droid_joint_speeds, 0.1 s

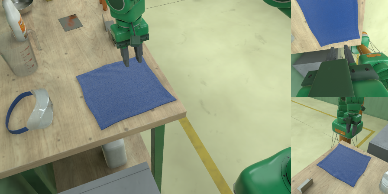R joints -35 9 -5 18 9 28 36, 509 400 199, -1 -1 -100, 4 -100 1, 30. Camera -78 571 728, 62 -22 -76, -36 -93 -2

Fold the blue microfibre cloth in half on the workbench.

[-0.19, 0.06, -0.10, 0.02, 0.18, -0.09, 0.24, 0.68]
